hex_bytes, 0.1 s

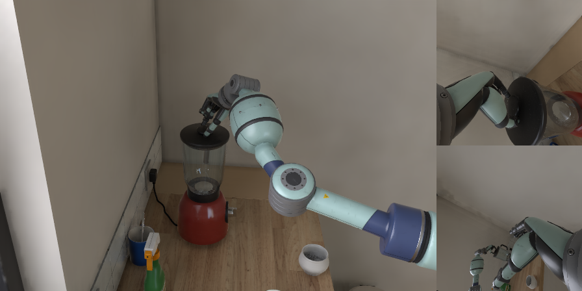R 827 479 1017, -97 -8 -24, -24 8 97, 96, tips 15 -12 123, 21 106 124, 4 106 125, -13 107 122. L -20 581 1174, -50 86 -2, 13 5 -99, 31, tips 15 -15 124, 15 -76 126, 6 -45 63, -10 -43 56. Camera 1876, 1 48 88, 100 -3 0

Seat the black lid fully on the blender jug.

800800800800800800000800800800800800800800800800800800800800800800800800800A5B7FF8137FF8017ED7FF800800800800800800
